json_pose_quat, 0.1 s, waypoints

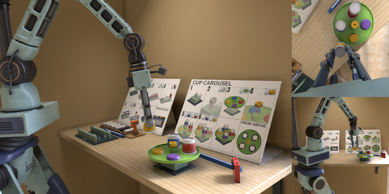R 508 -11 957, 11 1 -99, 14 -99 0, 39. Base. Camera 576 -923 1171, -8 99 -14, 100 7 -7
{"arm": {"position": [0.508, -0.011, 0.957], "rotation": [0.002, -0.996, -0.070, -0.055], "gripper": 0.039}, "base": [0.000, 0.000, 0.000]}

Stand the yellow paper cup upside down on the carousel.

{"arm": {"position": [0.526, -0.055, 0.945], "rotation": [-0.003, -0.998, -0.009, -0.063], "gripper": 0.038}}
